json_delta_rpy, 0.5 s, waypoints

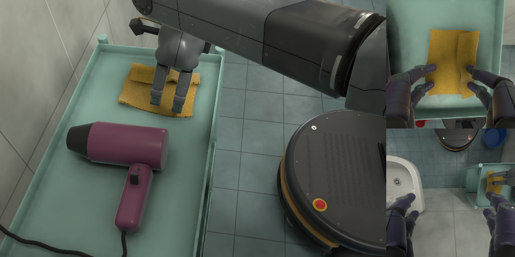R 679 -91 1123, 0 0 -100, 0 100 0, 151, tips 22 -87 176, 22 87 176, -22 87 176, -22 -87 176. L 659 215 831, 20 -5 -98, -3 -100 5, 63, tips 22 41 176, 22 -41 176, -22 -48 176, -22 49 176. Camera 538 698 1356, 9 -58 -81, -99 -15 -1

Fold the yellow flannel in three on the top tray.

{"right": {"position": {"x": 0.3, "y": 0.2, "z": -0.2}}, "left": {"position": {"x": 13.8, "y": 0.9, "z": 24.7}, "rotation": {"roll": 2.1, "pitch": 5.6, "yaw": 0.6}, "grip": 0.32, "thumb": {"thumb_x": 0.0, "thumb_y": -3.8, "thumb_z": -1.1}, "index": {"index_x": 0.0, "index_y": 4.8, "index_z": -1.1}, "middle": {"middle_x": 0.0, "middle_y": 4.1, "middle_z": -0.6}, "ring": {"ring_x": 0.0, "ring_y": -6.5, "ring_z": -0.5}}}
